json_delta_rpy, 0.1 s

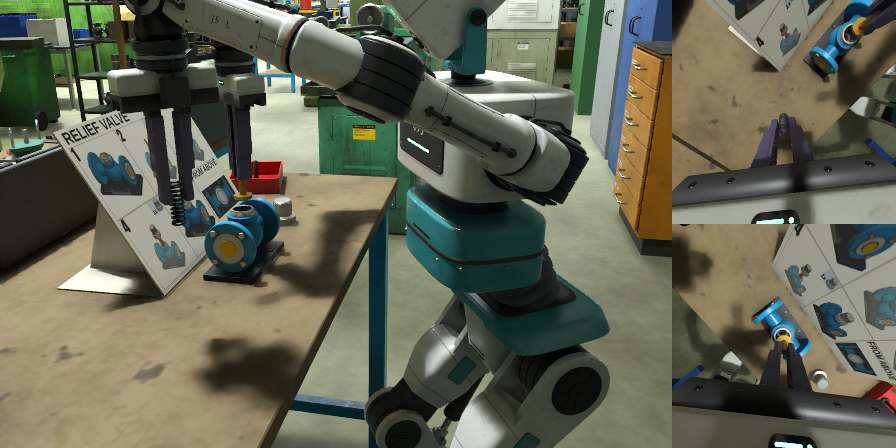R 450 -49 170, 0 0 -100, 31 -95 0, 11. L 560 161 204, 0 0 -100, -93 -36 0, 19. Base. Camera 549 1021 463, -22 -91 -35, -97 25 -2

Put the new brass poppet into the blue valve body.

{"right": {"position": {"x": 0.4, "y": 1.3, "z": -0.5}, "grip": 0.00}, "left": {"grip": 0.00}}
